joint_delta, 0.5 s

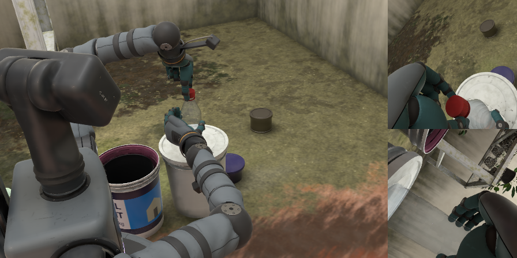R joints 79 -21 -94 67 3 0 -9, 360 401 338, 61 78 -9, -79 62 -1, 51, tips 15 14 125, 20 80 126, 4 80 126, -12 80 122, -27 78 109. L joints -6 112 31 111 82 -105 89, 365 409 427, 0 0 -100, -40 -92 0, 15, tips 15 -26 124, 16 -68 125, 7 -45 64, -10 -42 58, -22 -42 52. Torso joints 5. Camera 132 -583 927, 20 83 -52, 95 -28 -9

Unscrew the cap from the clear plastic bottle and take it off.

R503501501504501497501485t501520497i500489499m500494499r500497500l500500500 L520516475495513513498485t502493498i500505499m500500500r500500500l500500500 T498
